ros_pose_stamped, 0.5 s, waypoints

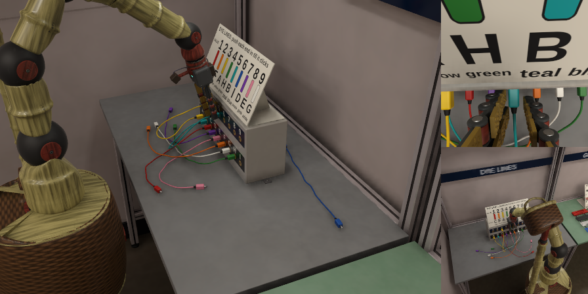R 567 140 1011, 24 0 -97, 0 -100 0, 23. Base. Camera 83 -1185 1737, 31 80 -52, 93 -38 -3
pose: {position: {x: 0.5672, y: 0.1398, z: 1.0114}, orientation: {x: 0.993, y: 0.000, z: 0.120, w: 0.002}}
gripper: {position: 0.0230}
base: {forward: 0.0000, left: 0.0000, turn_left: 0.000}

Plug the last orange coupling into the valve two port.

pose: {position: {x: 0.5250, y: 0.1633, z: 1.0514}, orientation: {x: 0.991, y: 0.064, z: 0.118, w: -0.009}}
gripper: {position: 0.0238}
base: {forward: 0.0002, left: 0.0000, turn_left: 0.000}
